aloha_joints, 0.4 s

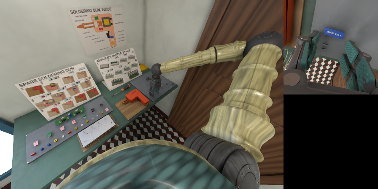R joints 133 64 29 121 -85 -64 -148, 593 -393 856, 0 0 -100, 25 -97 0, 52. Torso joints 606. Base. Head -27 47. Camera 121 -37 1454, 61 -30 -73, -45 -89 0
[2.322, 1.115, 0.512, 2.118, -1.478, -1.114, -2.583, 0.46, 0.606, 0.000, 0.000, 0.000, -0.463, 0.819]

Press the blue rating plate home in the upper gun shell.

[2.282, 1.085, 0.514, 2.096, -1.484, -1.075, -2.579, 0.46, 0.606, 0.000, 0.000, 0.000, -0.460, 0.818]
